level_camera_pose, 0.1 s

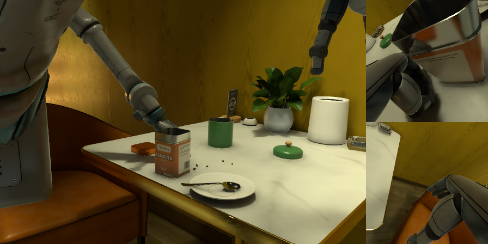R 234 11 445, 0 100 0, 95 0 30, 93, tips 15 -10 122, 21 103 119, 4 105 123, -13 105 119, -28 102 98. L -20 312 871, -3 100 -5, -100 -3 7, 0, tips 17 -40 104, 20 -52 102, 6 -36 86, -8 -31 78, -18 -32 70. Camera 1058, 0 21 98, 100 -2 0
R558503361500600500595500530093t500500500i500500500m500500500r500500500l500500500 L495578468497600495400497507000t500500500i500500500m500500500r500500500l500500500

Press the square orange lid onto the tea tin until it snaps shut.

L495575468497600495400497507000i500501499m500500498r500501497l501500499
